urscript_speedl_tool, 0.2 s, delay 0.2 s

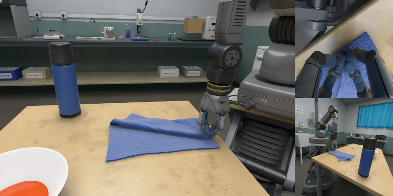R 200 307 482, -1 100 0, -95 -1 -32, 2, tips 0 -6 119, 12 0 122, 0 10 121, -7 0 122. Camera 337, 1 39 92, 100 -2 0

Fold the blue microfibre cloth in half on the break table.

speedl(in_tool([-0.005, 0.005, -0.105, 0.00, 0.00, 0.00]), a=5)
rq_move(191)
set_thumb([0.000, 0.007, 0.003])
set_index([-0.013, 0.000, 0.004])
set_middle([0.000, -0.015, 0.003])
set_ring([0.000, 0.000, 0.000])
